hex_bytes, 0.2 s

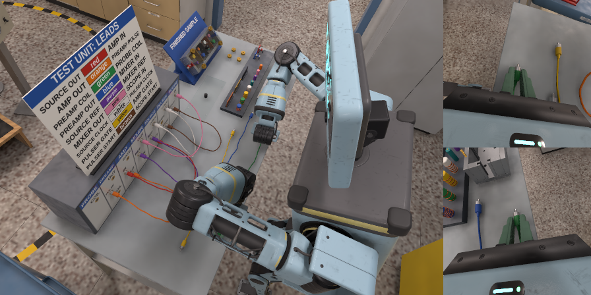R 305 1015 797, 27 70 66, 93 -1 -38, 13. L 100 1016 333, -29 70 -66, -91 0 40, 13. Base. Camera 1895, 9 82 56, 99 -10 0

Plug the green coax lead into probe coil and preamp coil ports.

8DE8016F6800800800FFF8E5805711800800800FFF800800800
